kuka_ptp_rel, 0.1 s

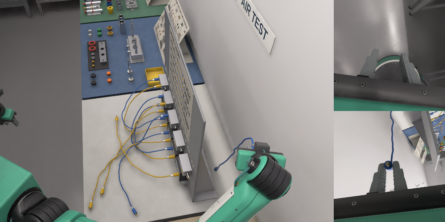R joints 152 79 -95 59 -78 103 -31, 453 -739 618, 72 25 -65, -33 94 0, 14. L joints 98 82 -105 143 70 -83 83, 394 346 163, 25 9 -96, 34 -94 0, 40. Torso joints 669. Base. Camera -95 -759 1355, 58 31 -76, 47 -88 0

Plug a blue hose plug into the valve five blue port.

R: GRIP(0.4)
